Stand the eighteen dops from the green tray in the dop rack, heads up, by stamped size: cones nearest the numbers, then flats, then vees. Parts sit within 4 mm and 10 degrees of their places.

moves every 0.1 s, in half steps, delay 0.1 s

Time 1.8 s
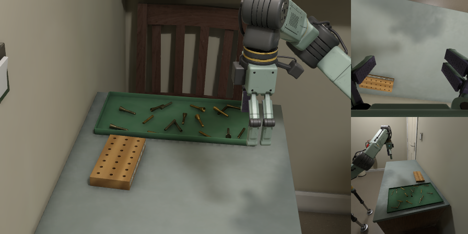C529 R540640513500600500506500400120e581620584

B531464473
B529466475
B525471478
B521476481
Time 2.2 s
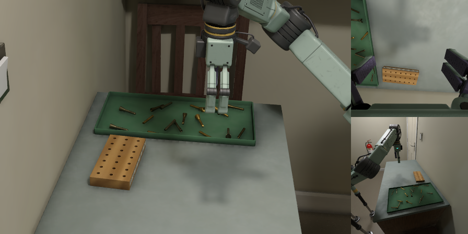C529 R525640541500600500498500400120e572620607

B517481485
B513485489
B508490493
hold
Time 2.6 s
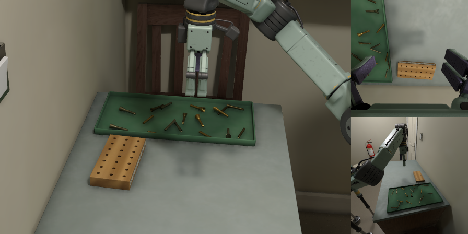C529 R518640556500600500494500400120e569620618

hold
hold
hold
hold
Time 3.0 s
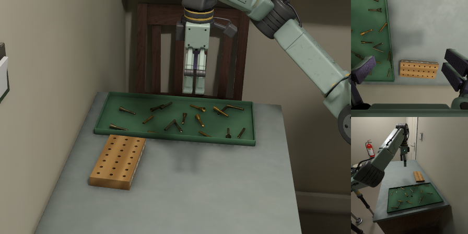C529 R518640556500600500493500400120e569620618

E507504
E529515
E562532
E593549
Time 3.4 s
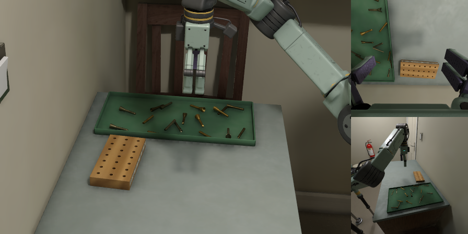C529 R518640556500600500493500400120e569620618

E613559
E615560
E597550
E565534
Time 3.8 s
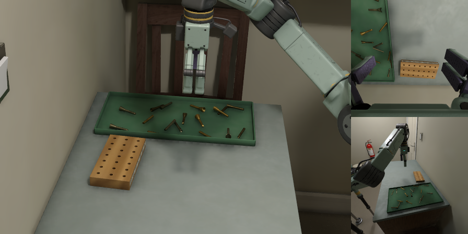C529 R518640556500600500493500400120e569620618

hold
hold
hold
hold
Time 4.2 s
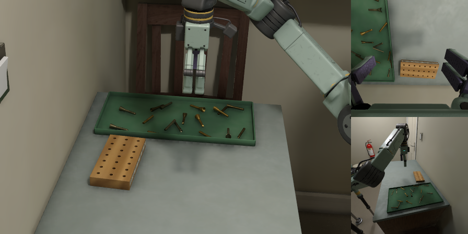C529 R518640556500600500493500400120e569620618

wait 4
R500502500e501496504
Re499492506
Re499490508
Re500488510
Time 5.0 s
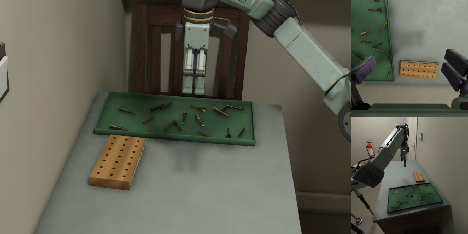C529 R518640556500600500493500400120e569619619

Re498484512
Re498480514
Re500480514
Re500480512
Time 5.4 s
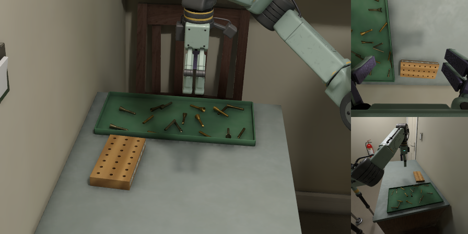C529 R518640556500600500493500400120e569615622

Re498480512
Re498478512
Re500478512
Re500480510
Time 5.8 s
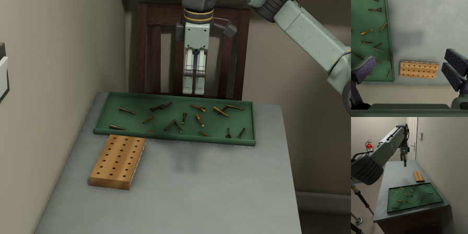C529 R518640556500600500493500400120e568610624

Re499482508
R500498500e499484508
Re499488506
hold
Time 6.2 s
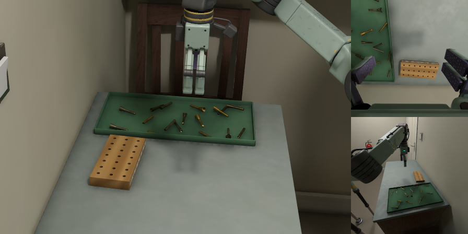C529 R518640556500600500493500400120e568607626

Re500496502
hold
hold
hold
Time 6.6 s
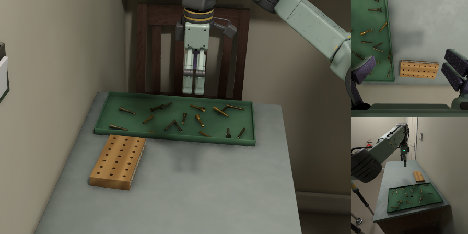C529 R518640556500600500493500400120e568606626

R498504498
R487538492501500506500
R471574486500500512500
R463596484500502514500e487540506
R461598486500502514500e487538504
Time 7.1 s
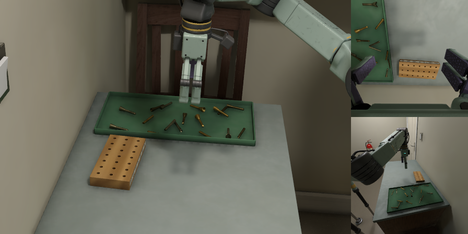C529 R514650555495600500493500400120e566612627

R461594486500500514500e486540502
R459594484501500516500e484542501
R459596482501502516500e483544497
R463590482500500514500e483540493
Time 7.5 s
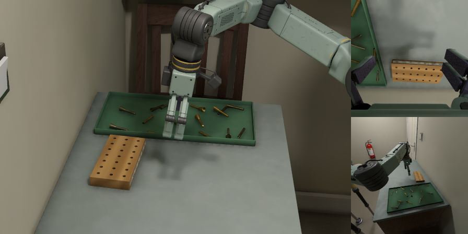C529 R505671551485599502492500400120e562621626

R476556488500500510500
R491516497
R500500500
hold
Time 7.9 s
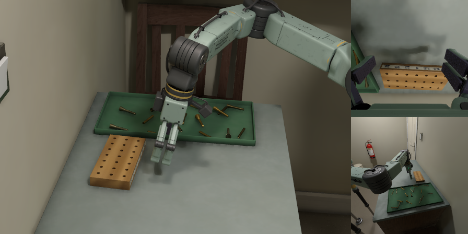C529 R501681549479598502492500400120e561624626

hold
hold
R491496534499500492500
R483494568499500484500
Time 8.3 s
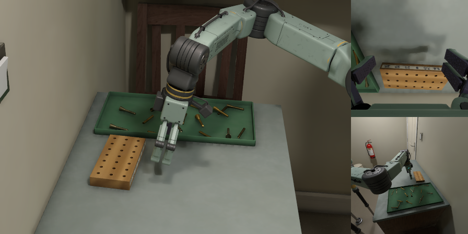C529 R501681550480598501492500400120e561625626

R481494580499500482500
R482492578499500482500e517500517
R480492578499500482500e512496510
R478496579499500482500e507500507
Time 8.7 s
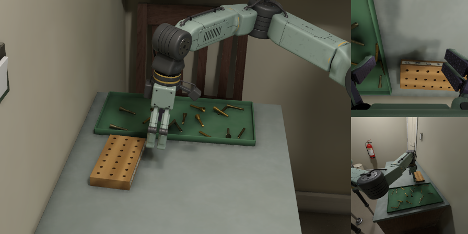C529 R497679567493600500492500400120e565625630

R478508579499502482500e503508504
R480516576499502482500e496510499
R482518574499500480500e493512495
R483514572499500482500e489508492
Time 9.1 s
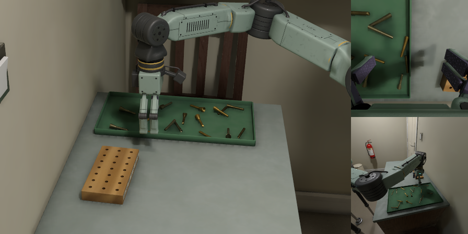C529 R493681584507600498492499400120e565628630

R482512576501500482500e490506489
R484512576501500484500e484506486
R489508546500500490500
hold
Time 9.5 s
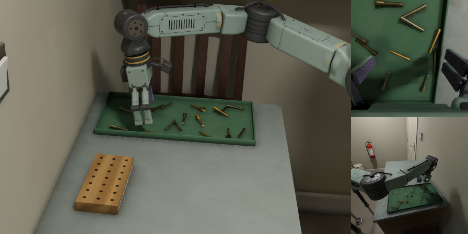C529 R489684599521598497492499400120e562629628

hold
hold
hold
hold
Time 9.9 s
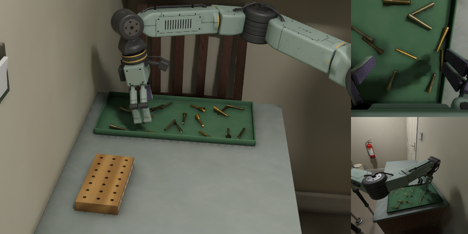C529 R489684600521598498492499400120e562629628

R515498504500486500500
R530496507500470500500e523480518
R534494511500464500500e530466519
R534494509500466500500e527472518
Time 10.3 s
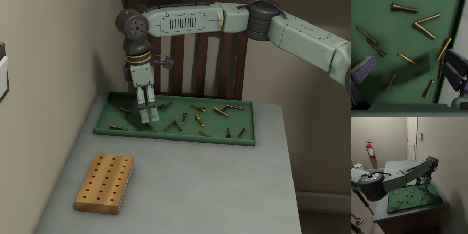C529 R494683601521598502509500400120e566626631

R534496509500466500500
R534494509500466500500
R534494509500466500500
R534496509500464500500
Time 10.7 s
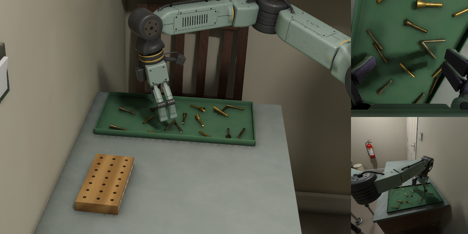C529 R501682603519598507534500406120e572624636

R536496508500466498500e529490517
R537496506500466498500e531474515
R535496506500466500500e533464513
R534496509500466500500e531474513
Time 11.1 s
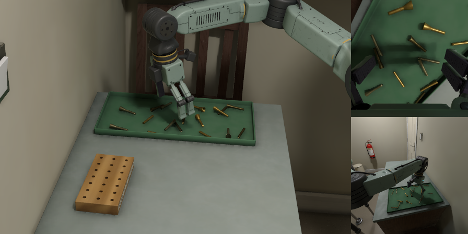C529 R509681604516598512558500419120e579619639

R532500509500466498500e529490514
R532502509500466498500e531496515
R534504509500466500500
R534504507500466500500
